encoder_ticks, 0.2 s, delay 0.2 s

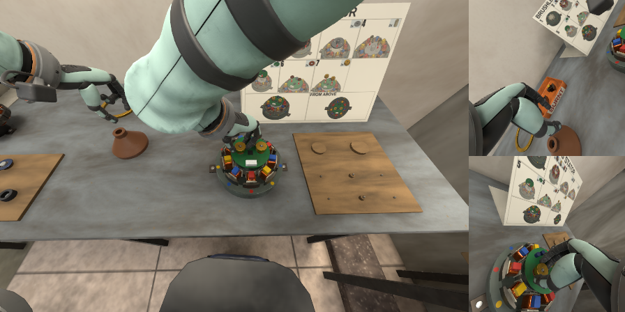R joints 162 19 -120 104 152 -90 172, 426 10 947, 0 1 -100, 50 -87 0, 20, tips 13 23 105, 21 55 105, 5 55 105. L joints 122 106 -87 131 112 -73 61, 465 273 1002, 0 0 -100, -96 26 0, 16, tips 13 -19 104, 13 -59 105, 6 -36 62. Torso joints 139. Base. Head 3 41. Camera 214 7 1232, 54 4 -84, 6 -100 -1
3892,2259,678,3227,3780,1025,4011,20,13,23,105,21,55,105,5,55,105,3433,3254,1060,3544,3321,1212,2745,16,13,-19,104,13,-59,105,6,-36,62,139,0,0,2048,2086,2518

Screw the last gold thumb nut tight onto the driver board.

3852,2373,749,3375,3487,1121,3846,27,13,19,105,21,60,105,5,60,105,3433,3253,1061,3544,3320,1211,2747,16,14,-19,104,13,-59,105,5,-37,62,139,0,0,2048,2086,2519
